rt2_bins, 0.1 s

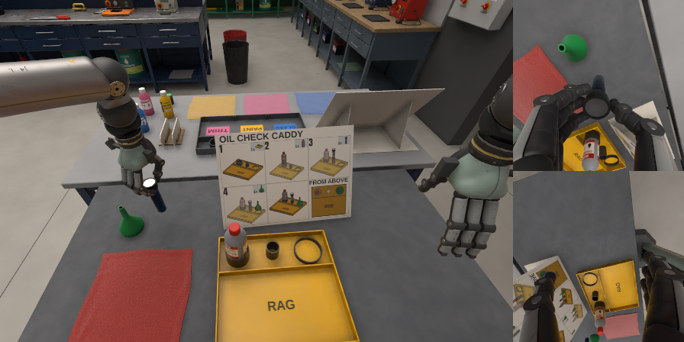R 461 -310 293, -1 0 -100, -100 0 1, 126, tips 0 -75 145, 23 74 147, 0 74 147, -23 74 147. L 586 357 174, 1 -1 -100, 93 -36 1, 33, tips 0 24 144, 23 -20 145, 0 -27 147, -23 -19 145. Base. Camera 138 9 677, 72 8 -69, 11 -99 0

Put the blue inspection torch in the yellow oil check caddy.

0 128 128 128 128 128 128 0 128 128 128 128 128 128 128 128 128 128 128 128 116 115 129 128 128 128 218 128 128 128 128 128 128 128 128 128 128 128 128 128 128 128
